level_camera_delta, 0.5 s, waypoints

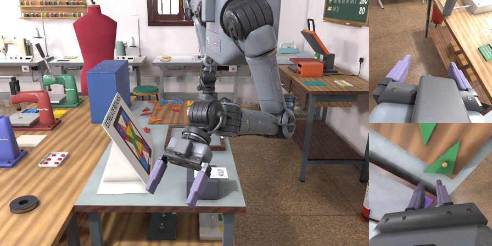R 123 583 1723, 0 100 -1, 75 1 66, 30. L -31 394 636, -40 64 -65, -86 0 52, 94. Base. Camera 1489, 0 34 94, 100 0 0

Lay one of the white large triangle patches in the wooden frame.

R457500689501549499500 L500500500 B500500500
